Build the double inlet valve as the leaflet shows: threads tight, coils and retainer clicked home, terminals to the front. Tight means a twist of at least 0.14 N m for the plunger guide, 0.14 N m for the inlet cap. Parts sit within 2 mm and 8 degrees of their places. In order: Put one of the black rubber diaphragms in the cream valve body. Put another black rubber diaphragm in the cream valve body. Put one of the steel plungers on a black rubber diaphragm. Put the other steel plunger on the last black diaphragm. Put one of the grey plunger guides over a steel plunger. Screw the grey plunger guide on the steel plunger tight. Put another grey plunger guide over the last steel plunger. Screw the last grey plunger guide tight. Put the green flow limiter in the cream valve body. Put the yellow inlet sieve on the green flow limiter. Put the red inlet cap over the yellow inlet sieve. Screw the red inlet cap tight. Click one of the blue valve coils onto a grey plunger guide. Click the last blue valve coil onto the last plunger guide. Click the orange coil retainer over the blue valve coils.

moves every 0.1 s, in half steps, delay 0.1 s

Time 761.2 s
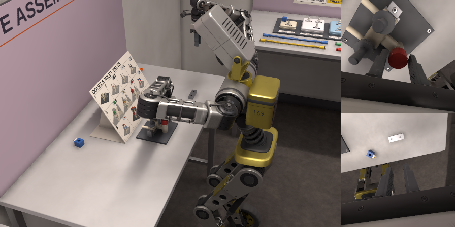C535 R529715708500600500534500594022e587693735 L486776626499600500597501523041e474704557

L500498500500410500500e502488504
L499500502500396500500e504486505
L501500503501392498500e504488505
L502500501501390498500e503488502
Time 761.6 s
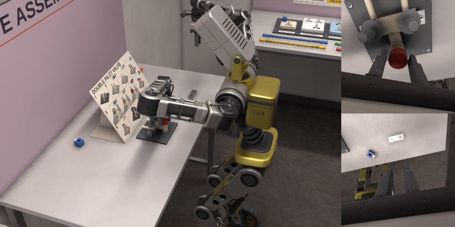C535 R529715708500600500534500594022e587693735 L486776626499600500564501577041e475702558

L500498500500390500500e502486504
L500500500500390500500e502488504
L500500500500388500500e505486503
L500500500500388500500e505486503
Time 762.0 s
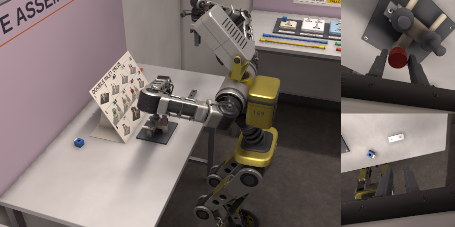C535 R529715708500600500534500594022e587693735 L486776626500600500486500599041e475700559

L500498500500390500500e505486503
L500498500500390500500e504484505
L498500499500390500500e504484505
L500500500500390500500e507482504
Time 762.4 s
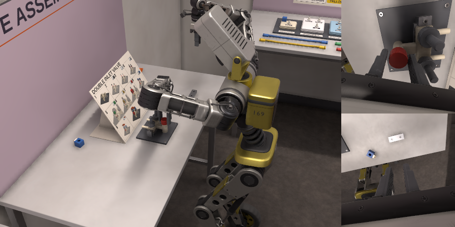C535 R529715708500600500534500594022e587693735 L486776626500600500412500547041e477695560

L500500500500390500500e509482505
L500500500500390500500e508482507
L500500500500390500500
L500500500500390500500
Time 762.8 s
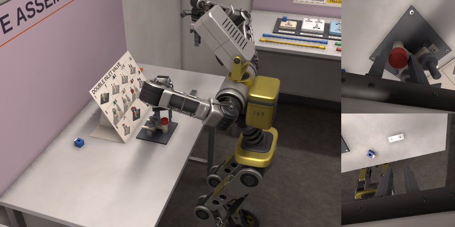C535 R529715708500600500534500594022e587693735 L486776626500600500406500466041e478691561

L500500500499390502500
L500500500499392502500e512476512
L500500500500400500500e513474510
L500500500500426500500
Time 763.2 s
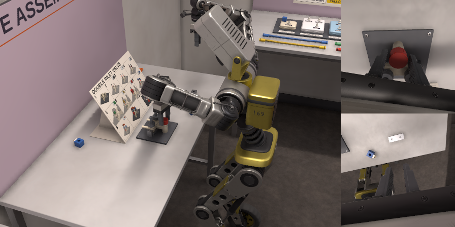C535 R529715708500600500534500594022e587693735 L486776626500600500451500413041e480688563

L500500500500452500500
L500500500500476500500
hold
hold
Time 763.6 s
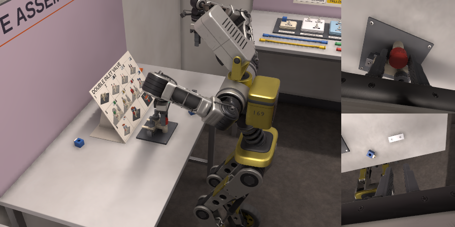C535 R529715708500600500534500594022e587693735 L486776626500600500481500402041e482685564

L500500500500500500460
hold
hold
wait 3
L500500500500504500500
